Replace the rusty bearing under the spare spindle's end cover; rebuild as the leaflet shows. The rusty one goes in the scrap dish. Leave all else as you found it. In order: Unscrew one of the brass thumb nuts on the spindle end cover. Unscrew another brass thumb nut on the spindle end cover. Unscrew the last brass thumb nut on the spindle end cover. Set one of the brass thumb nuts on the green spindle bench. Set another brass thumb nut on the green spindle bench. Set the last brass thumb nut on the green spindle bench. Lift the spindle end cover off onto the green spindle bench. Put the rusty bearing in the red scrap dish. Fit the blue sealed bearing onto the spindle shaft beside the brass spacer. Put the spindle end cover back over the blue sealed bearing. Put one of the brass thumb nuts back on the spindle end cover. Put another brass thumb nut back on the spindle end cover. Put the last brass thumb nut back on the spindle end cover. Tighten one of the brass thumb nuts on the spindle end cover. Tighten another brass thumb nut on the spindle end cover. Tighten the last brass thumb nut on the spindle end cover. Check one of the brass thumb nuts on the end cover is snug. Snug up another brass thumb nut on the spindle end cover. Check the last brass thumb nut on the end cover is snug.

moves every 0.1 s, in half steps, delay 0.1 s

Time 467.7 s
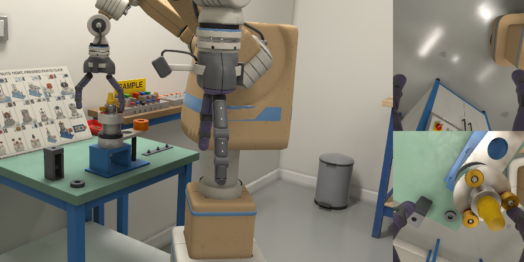C515 R430570580501600500599499490112t500439646i500567645e450481629 L509550401500600500487500599126t500575646i500426647e486477450

R496498494i500486503
R517498483i500491501
R545498494i500495500
R559498521i500504499
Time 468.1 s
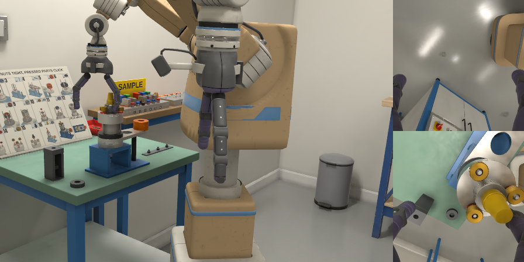C515 R431570578500600500599500490098t500439646i500554648e450481627 L508550401500600500487500599126t500575646i500426647e486477450

R534496553i500507499
R497498568
R479498542e504500524
R478498502e499498488
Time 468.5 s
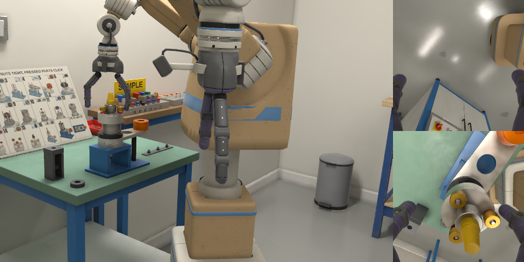C515 R435570588500600499599500490104t500439646i500559647e451481638 L509550402500600500487500599126t500575646i500426647e486477450

R490498479
R500500476
R500498472i500499500
R494496469i500495501
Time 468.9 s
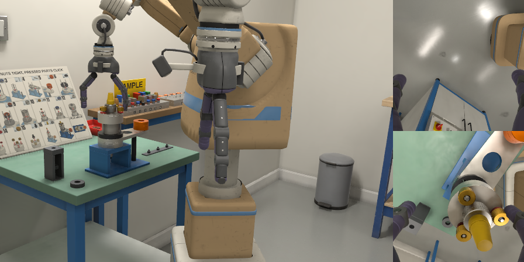C515 R434570585501600500600499491111t500439646i500566645e450481634 L509550401500600500487500599126t500575646i500426647e487477450

R486496477i500491502
R479498490i500489502
R478498502i500487503
R482498505i500486503
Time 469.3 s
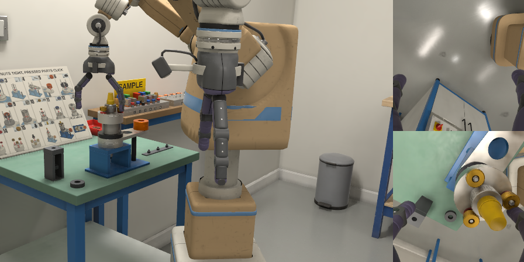C515 R431570580501600500599499490112t500439646i500568645e450481630 L509550401500600500487500599126t500575646i500426647e486477450

R496498494i500486503
R520498482i500494501
R546498496
R561498521i500504499
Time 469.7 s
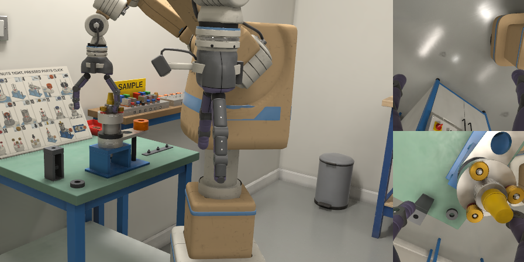C515 R433570578500600500599500490099t500439646i500554648e449481628 L508550401500600500487500599126t500575646i500426647e486477450

R534498551i500506499
R499498566e508498555
R479498542
R477498506
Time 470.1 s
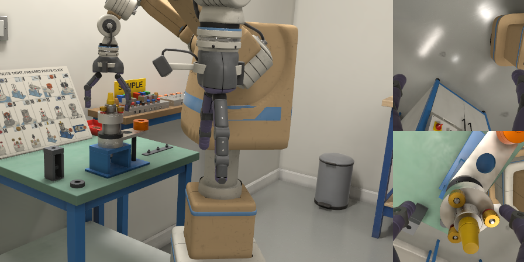C515 R435570588500600499599500490104t500439646i500560647e451481638 L509550402500600500487500599126t500575646i500426647e486477450

R489498481
R500498476
R500496472
R494496471i500495501
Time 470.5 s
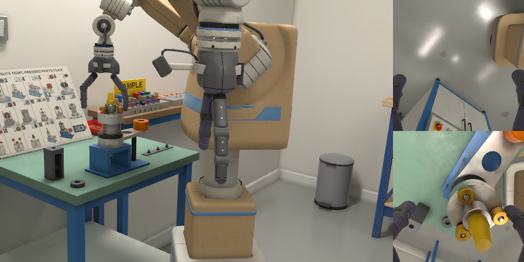C515 R434570585501600500600499491110t500439646i500566646e450481634 L509550401500600500487500599126t500575646i500426647e487477450

R486496479i500492501
R479498490i500490502
R478498500i500488502
R480498504i500486503
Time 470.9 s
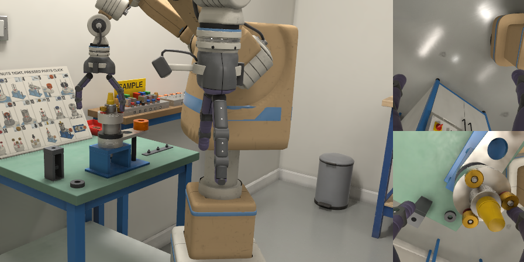C515 R430570580501600500599499490113t500439646i500568645e449482629 L509550401500600500487500599126t500575646i500426647e486477450

R496498494i500485503
R517498483
R545496494i500499500
R561496515i500505499
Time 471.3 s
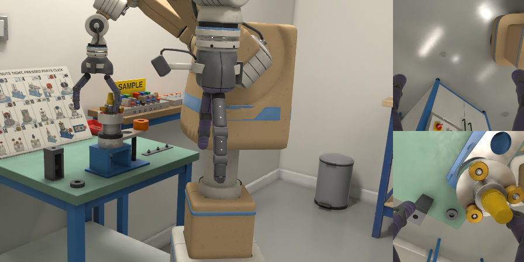C515 R433570578500600500599500490099t500439646i500554648e449482628 L508550401500600500487500599126t500575646i500426647e486477450

R545496520i500506499
R519498512
hold
hold
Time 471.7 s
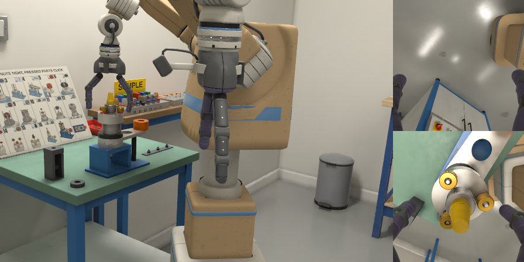C515 R439570581500600500599500490104t500439646i500560647e450481631 L509550401500600500487500599126t500575646i500426647e486477450

hold
hold
R493498536e504496526
R481498561
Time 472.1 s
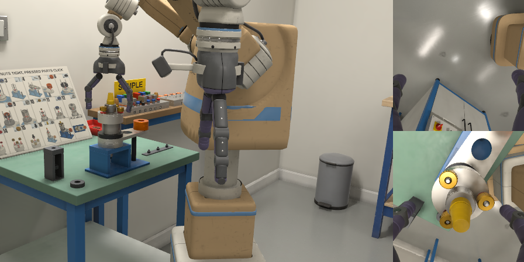C515 R439570581500600500599500490104t500439646i500560647e450481631 L509550401500600500487500599126t500575646i500426647e486477450

R474498544
R477498506
R489498483
R500496476
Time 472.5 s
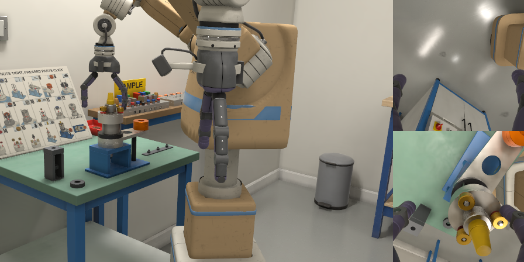C515 R434570587501600500599499490106t500439646i500561646e450481636 L509550401500600500487500599126t500575646i500426647e486477450

R500496470
R495496467
R486498475i500493502
R479498488i500489502
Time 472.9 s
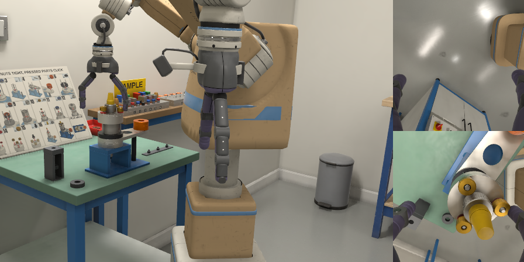C515 R433570582501600500600499491113t500439646i500568645e450481632 L509550401500600500487500599126t500575646i500426647e486477450

R478498500i500487503
R481498507i500487503
R496498496i500486503
R520498482i500491501
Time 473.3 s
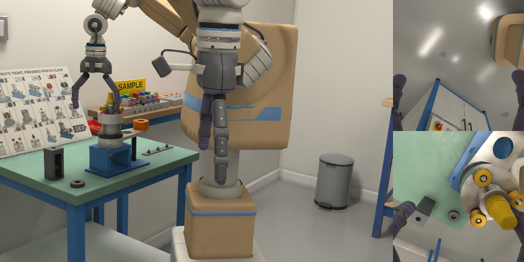C515 R429570580501600500599499489104t500439646i500560647e449482629 L508550401500600500487500599126t500575646i500426647e486477450

R547498494i500495501
R561498521i500504499
R536498553i500506499
R499498568i500506499e508498555
